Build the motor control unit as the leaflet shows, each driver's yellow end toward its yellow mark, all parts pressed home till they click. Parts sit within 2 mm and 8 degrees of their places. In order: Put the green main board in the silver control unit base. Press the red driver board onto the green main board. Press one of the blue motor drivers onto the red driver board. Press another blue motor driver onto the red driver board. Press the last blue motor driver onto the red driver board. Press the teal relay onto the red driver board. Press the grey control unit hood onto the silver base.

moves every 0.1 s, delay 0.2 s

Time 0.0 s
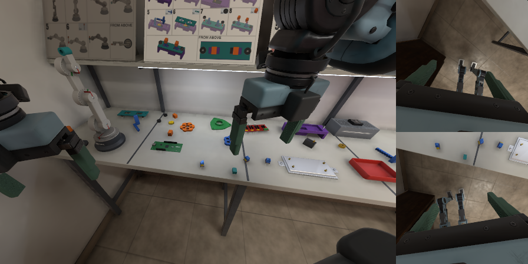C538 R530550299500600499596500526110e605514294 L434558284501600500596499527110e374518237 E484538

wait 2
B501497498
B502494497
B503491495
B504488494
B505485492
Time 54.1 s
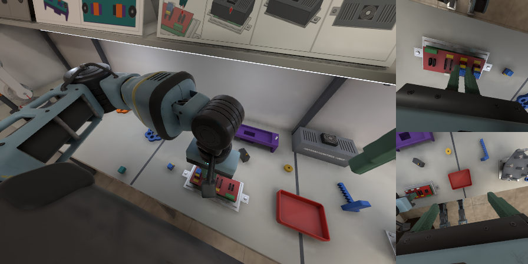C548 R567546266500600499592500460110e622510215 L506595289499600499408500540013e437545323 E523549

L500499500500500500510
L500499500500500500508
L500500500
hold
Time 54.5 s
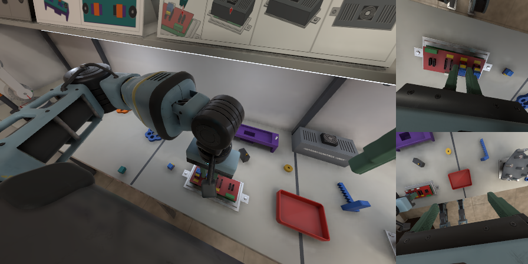C548 R567546266500600499592500460110e622510215 L506595289499600499408500540021e438545324 E523549

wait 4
L498490501
L492480503500501500500
L477482509500504499500e471489500
L461492515500506499515e451495498
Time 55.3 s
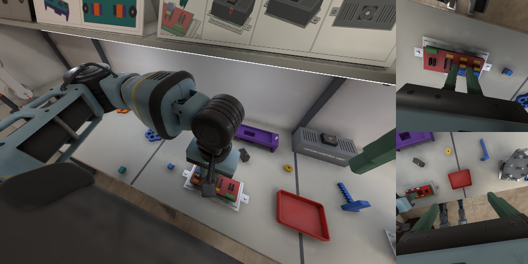C548 R567546266500600499592500460110e622510215 L506595289499600499408500540021e437544324 E523549

L455503518500506500500e447502494
L456511517500506500500e447507490
L463515514500505500500
L469517511500505501500
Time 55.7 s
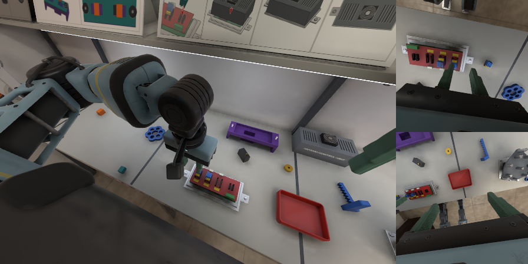C548 R567546266500600499592500460110e623510215 L492589295501600499412501547036e420542323 E523549

L476515509501504501500
L484511506
L492505503500501501500
hold
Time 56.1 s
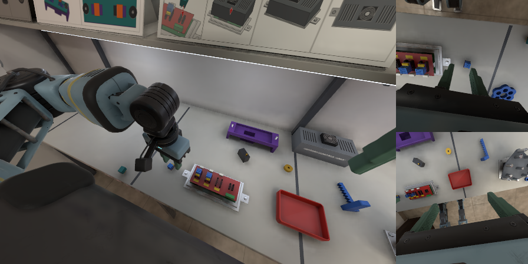C548 R567546266500600499592500460110e622510215 L478596301500600500415500553036e403546318 E523549

L500500500500500500500
hold
L500501500
L500507501
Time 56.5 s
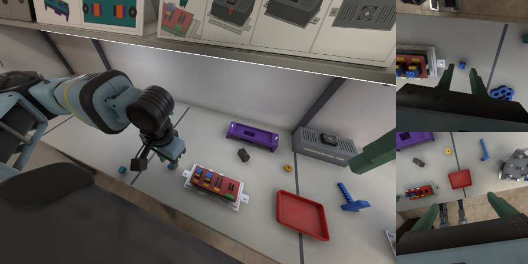C548 R567546266500600499592500460110e622510215 L476597301500600500416500554036e400547317 E523549

L500514501500501500500
L499515500
L500513500
L500508499
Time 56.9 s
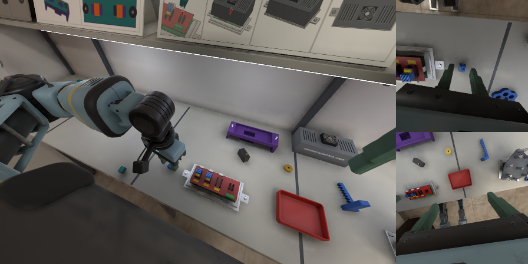C548 R567546266500600499592500460110e622510215 L476601302500600500416500555036e400549317 E523549

hold
hold
L500499500500500500471
hold
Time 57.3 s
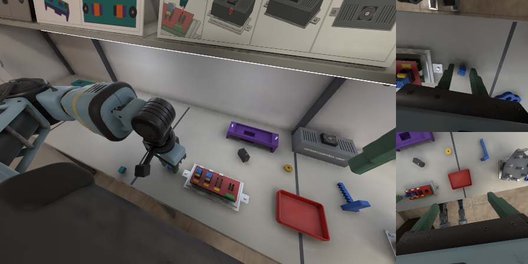C548 R567546266500600499592500460110e622510215 L476604301500600500416500555036e400550316 E523549

hold
hold
hold
hold
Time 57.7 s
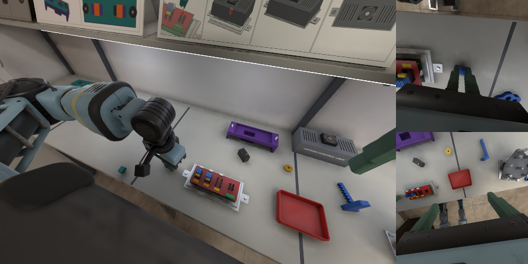C548 R567546266500600499592500460110e622510215 L476604301500600500416500555013e400550316 E523549

L501489500500496500500
L503479499500490500500
L507478498500480500500e510486504
L510481497500470500500e512487506
L512484496500466500500e516491506
